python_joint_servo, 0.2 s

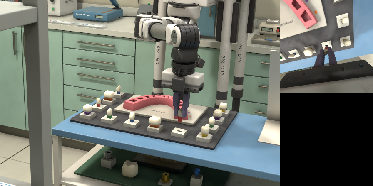R joints 3 99 -89 51 -83 97 -134, 856 264 77, -1 0 -100, -5 100 0, 14. Torso joints 579. Camera 2031 738 554, -84 -44 -32, -47 88 3
arm.servo_j([0.049, 1.727, -1.553, 0.898, -1.457, 1.687, -2.338])
arm.gripper.move(0.014)
torso.move(0.579)

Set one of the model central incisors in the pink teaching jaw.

arm.servo_j([0.134, 1.767, -1.526, 1.042, -1.420, 1.712, -2.087])
arm.gripper.move(0.009)
